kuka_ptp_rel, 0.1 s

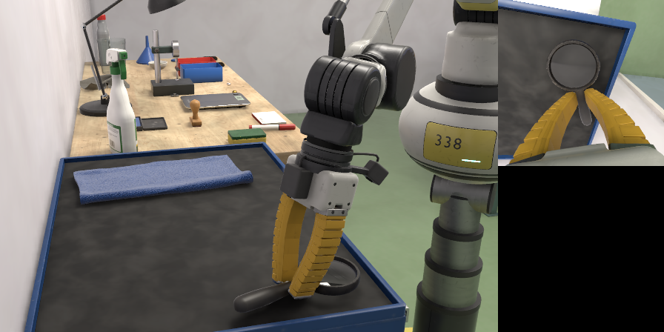R joints 3 66 126 -6 76 25, 811 -66 18, 23 -12 -97, 45 89 0, 14. Torso joints 287. Camera 1374 212 421, -80 -49 -35, -52 86 0

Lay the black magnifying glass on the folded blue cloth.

PTP_REL {A1 0.87, A2 -2.07, A3 -0.63, A4 0.23, A5 -0.07, A6 -0.89}
GRIP(10.8)
